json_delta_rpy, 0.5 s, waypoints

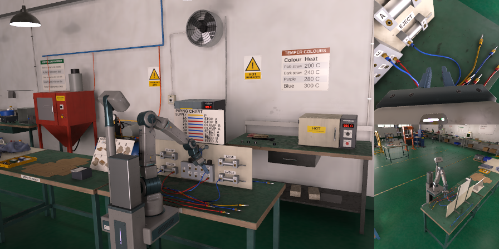R 468 -165 991, 36 -35 -86, -70 -71 0, 26. Base. Camera -1316 -1062 1625, 85 50 -16, 50 -87 -3

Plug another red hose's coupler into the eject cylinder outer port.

{"arm": {"position": {"x": -63.7, "y": -35.2, "z": -26.6}, "rotation": {"roll": 0.2, "pitch": 0.2, "yaw": -23.4}, "grip": 0.21}, "base": {"forward": -0.2, "left": 0.0, "turn_left": 0.0}}
